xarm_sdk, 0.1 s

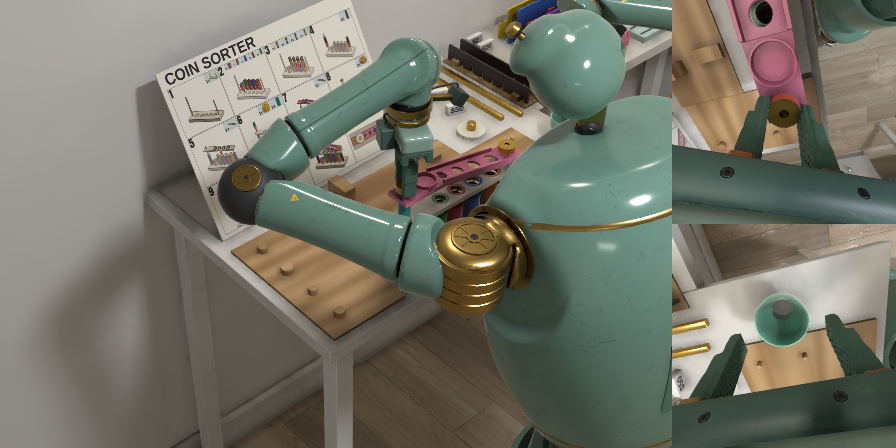R 442 -359 83, 0 0 -100, -100 0 0, 75. L 371 119 182, 0 0 -100, -89 45 0, 27. Base. Camera -605 1068 1241, 59 -49 -64, -64 -77 0
right.set_servo_cartesian([442.5, -359.4, 83.0, -180.0, 0.0, -89.7])
right.set_gripper_position(578)
left.set_servo_cartesian([370.9, 119.4, 182.0, 179.9, -0.1, -116.8])
left.set_gripper_position(212)
base.move(0.0, 0.0, 0.0)

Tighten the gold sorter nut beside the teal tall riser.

right.set_servo_cartesian([442.4, -359.2, 83.2, -179.9, 0.0, -89.7])
left.set_servo_cartesian([370.9, 120.0, 181.6, 179.9, -0.2, -116.8])
left.set_gripper_position(308)
base.move(0.0, 0.1, 0.0)
